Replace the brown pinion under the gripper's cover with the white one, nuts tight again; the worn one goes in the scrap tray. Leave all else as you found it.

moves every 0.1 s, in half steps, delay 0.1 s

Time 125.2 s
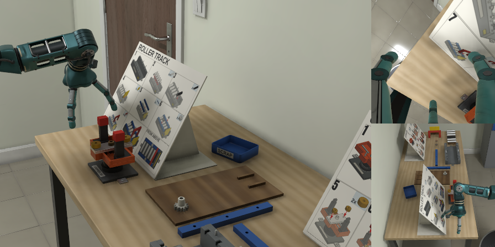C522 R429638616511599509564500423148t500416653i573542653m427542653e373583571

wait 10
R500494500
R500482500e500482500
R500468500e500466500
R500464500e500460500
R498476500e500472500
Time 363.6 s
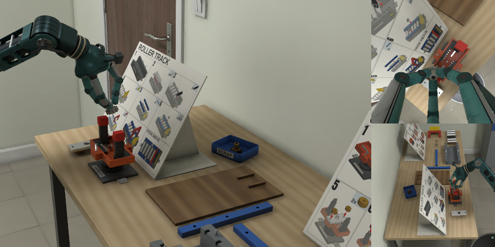C522 R454613564530595508419530450013t500486652i513508652m487508652e363585573

R510522469491504533500i497496498
R508522475491504533500i497496498m503497499
R504530484492504527500i497496498m503497499
R503542494495504520500i497496498m503497499
R500550500496502512500i497496498
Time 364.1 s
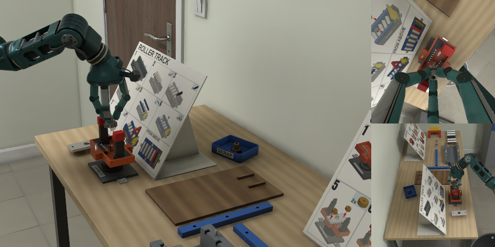C522 R456619558505600501413505451013t500486652i513508652m487508652e378581569

R500548500i497496498m503497498
R500542500i497496498m503497498
R500534500i497496498m503497498
R500522500i497496498m503497498
Ri497496498m503497498
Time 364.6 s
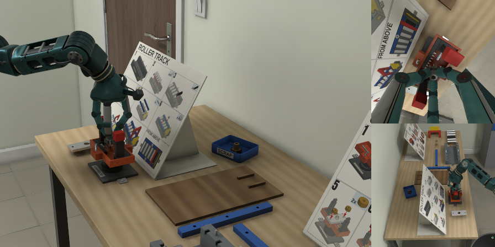C522 R456631558500600500412500452013t500486652i513508652m487508652e378581569

Ri497496498m503497499
Ri497496498m503497499
Ri497496498m503497498
R498502500i497496498m503497498
R500510500i497496498m503497498
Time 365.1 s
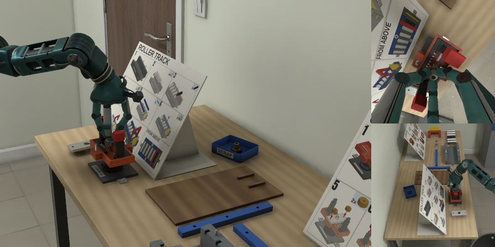C522 R456631558500600500412500452013t500486652i513508652m487508652e378581569

R500514500i497496498m503497498
R500514500i497496498m503497498
R500514500i497496498m503497499
R500514500i497496498m503497499
R500514500i497496498m503497499
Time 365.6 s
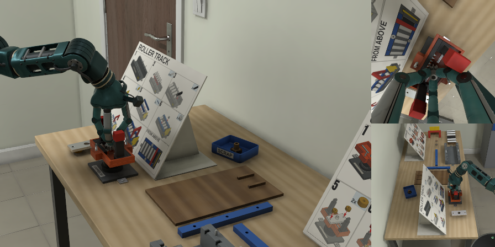C522 R456635558500600500412500452013t500486652i513508652m487508652e377581569

R498512500i497496498m503497498
R498510500i497496498m503497498
Ri497496498m503497498
Ri497496498m503497498
Ri497496499m503497499
Ri497496499m502497499
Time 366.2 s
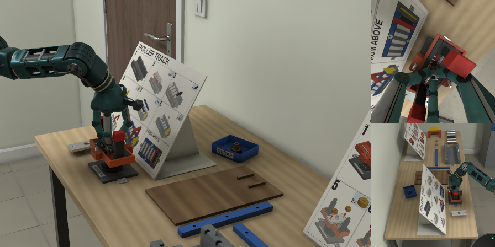C522 R456637558500600500412500452014t500486653i514508652m487508652e377582570

Rt500502499i499498499m501498499
Rt500499500i500500499m500500499
Ri501501500m499500500
Rt500498500i502501500m499501500
R500500500t500498500i502501500m498501500
Rt500497500i503502500m497502500
Rt500494500i505503500m495503500
Ri504502500
hold
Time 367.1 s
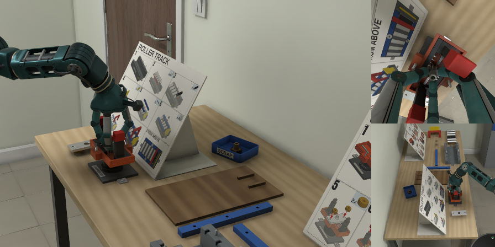C522 R455637558500600500412500452024t500480653i518510652m482510652e377582570

hold
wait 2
R500492500
R500478500
R500464500
R500454500
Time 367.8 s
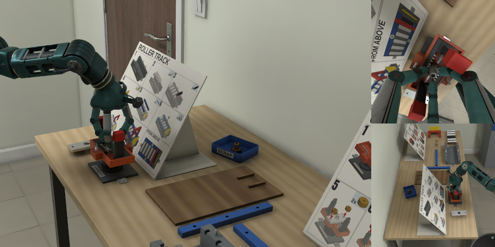C522 R456634558500600500412500452028t500478653i519511652m481511652e377582570

R500442500503500496500
R498430500507500491500
R486436512510500483500
R471458530514498476500
R457482548516498472500
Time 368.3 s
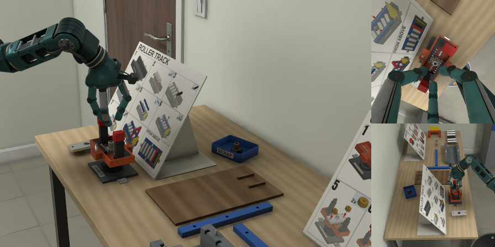C522 R455620559507600504413508452028t500478653i519511652m481511652e376582569

R447498559518498470500
R442508566518498470500
R442512568518498470500
R444518569519498468500
R444522567519498468500
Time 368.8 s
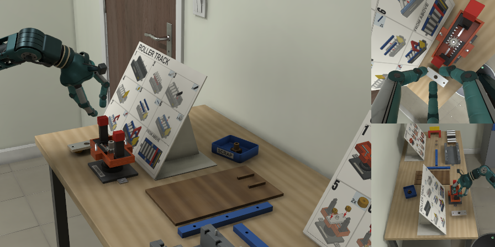C522 R443619574532593518419537454028t500478653i519511652m481511652e350586578

R449534559518498470500
R457550548516498472500
R471566530514498476500
R486574512511500481500
R498566502508500487500
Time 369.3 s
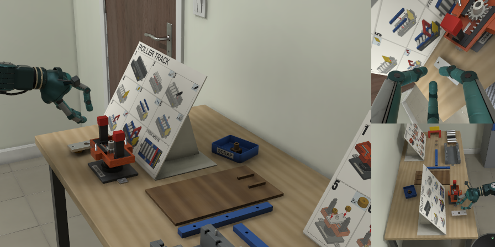C522 R432629588553579532433562460028t500478653i519511652m481511652e329582587

R502548500
R502528500
R500512500
hold
hold
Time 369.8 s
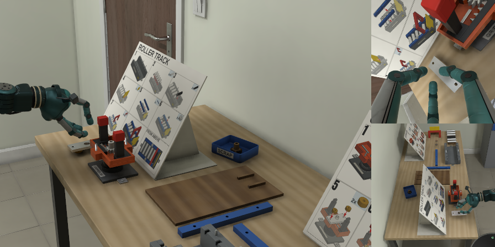C522 R432640588558574534436567462028t500478653i519511652m481511652e332583587

hold
R508516503t500494500i505503500m495503500
R515530508500498500500t500489500i510506500m490506500
R517538510t500489499
R513536508t500493499
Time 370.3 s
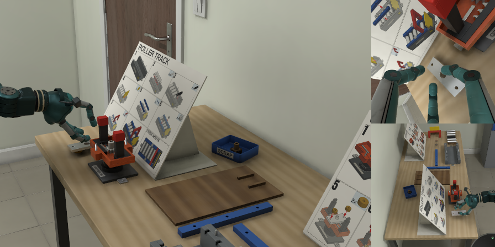C522 R433643589557574535437567461043t500470653i526515652m474515652e334584585

R508532503t500497500i503502500m497502500
R502524500
R500512500
hold
hold
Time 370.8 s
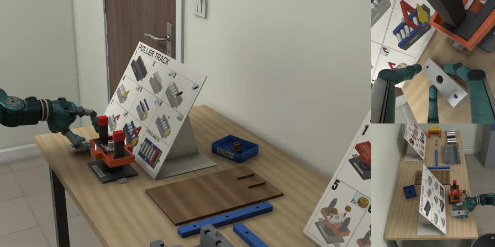C522 R435649590557574535437567461053t500465652i530517652m470517652e338584583

Ri491495500m509495500
Ri489493500m511493500
hold
Ri487492499m514492499
Ri485492498m515491497
R500502500
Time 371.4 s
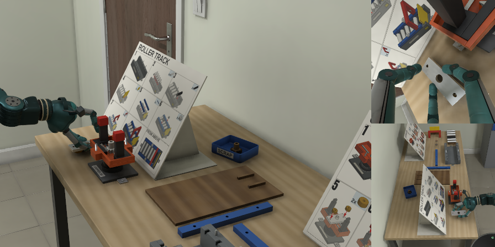C522 R435649590557574535437567461046t500465652i526515655m474515655e338584583

Ri485492495
hold
hold
R500488502
R500472502
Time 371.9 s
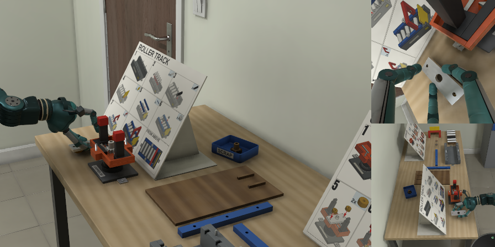C522 R435649590557574535437567461046t500465652i525515656m474515656e337584583

R502448500
R500428500
R500416500
R500412498
R508410487
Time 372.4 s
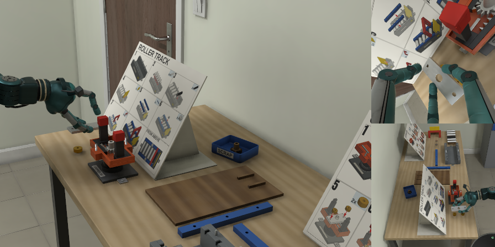C522 R435633590557574535436567461046t500465652i525515656m474515656e332583585

R516414470
R528428447500502500500
R536444430500504500500
R544460417
R547474410500502500500
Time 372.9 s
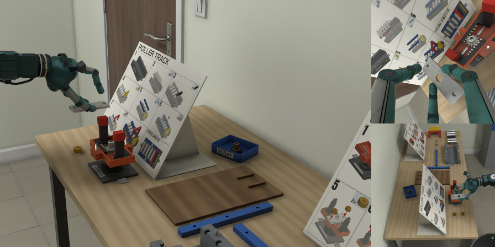C522 R441615578558574534436567462046t500465652i525515656m474515656e337584586

R548488408500502500500
R544500415500504500500
R536520434
R525540455
R513554478
